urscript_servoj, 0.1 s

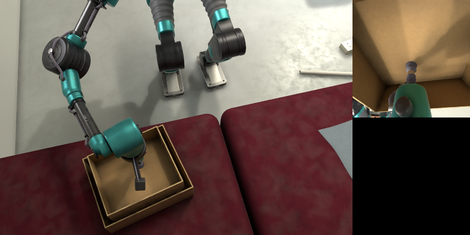R joints 99 45 -51 73 -117 92 2, 579 -267 48, 0 0 -100, 29 -96 0, 0. Torso joints 78. Camera 918 -178 888, -48 4 -88, 20 98 -7
servoj([1.7235, 0.7852, -0.8970, 1.2724, -2.0410, 1.6015, 0.0375])
rq_move(255)
set_torso([0.078])

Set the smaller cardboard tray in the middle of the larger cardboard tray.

servoj([1.6897, 0.7686, -0.9065, 1.2356, -2.0593, 1.5446, 0.0212])
